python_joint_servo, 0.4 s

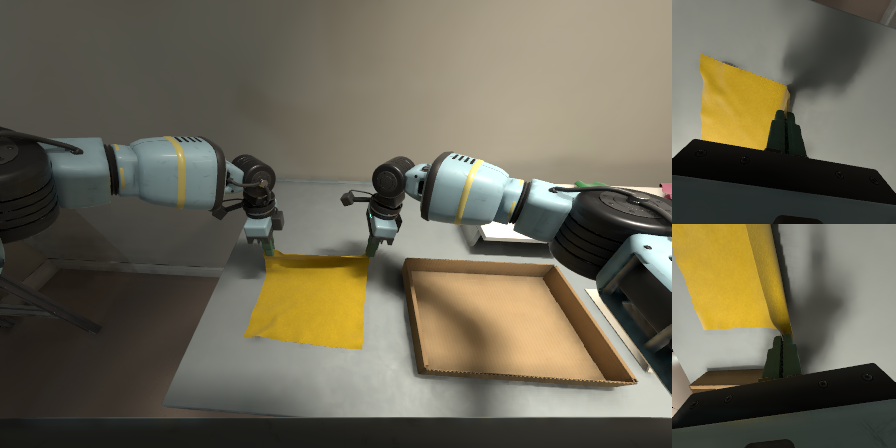R joints 103 22 -95 75 96 -79 -37, 538 -88 93, -13 14 -98, 99 0 -13, 2. L joints 120 23 -123 78 -68 69 -44, 540 168 93, -13 0 -99, 99 -1 -13, 2. Torso joints 456. Base. Head 0 46. Camera 165 0 573, 70 0 -72, 0 -100 0
right.servo_j([1.799, 0.376, -1.658, 1.313, 1.681, -1.374, -0.651])
right.gripper.move(0.002)
left.servo_j([2.090, 0.400, -2.145, 1.364, -1.193, 1.202, -0.763])
left.gripper.move(0.002)
torso.move(0.456)
base.move(0.000, 0.000, 0.000)
head.move(-0.001, 0.798)

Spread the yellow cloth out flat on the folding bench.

right.servo_j([1.769, 0.307, -1.714, 1.186, 1.611, -1.289, -0.692])
left.servo_j([2.012, 0.356, -2.156, 1.251, -1.257, 1.111, -0.793])
left.gripper.move(0.000)
